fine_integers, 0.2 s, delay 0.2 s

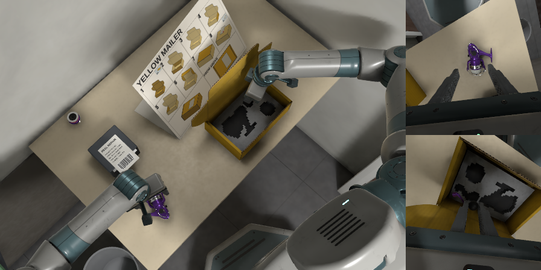R 567 -259 916, 14 9 -99, -51 86 0, 24. L 459 183 924, 0 -14 -99, 9 99 -14, 74. Base. Camera 140 200 2368, 26 -17 -95, -57 -82 -1
56717,-25915,91576,-7873,28732,708,2396,45940,18322,92383,1392,31262,-2144,7373,0,0,0

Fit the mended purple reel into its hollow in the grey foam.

56719,-25909,91588,-7837,28719,684,29,45651,18121,91259,3578,31005,-2255,7373,14,-4,-2
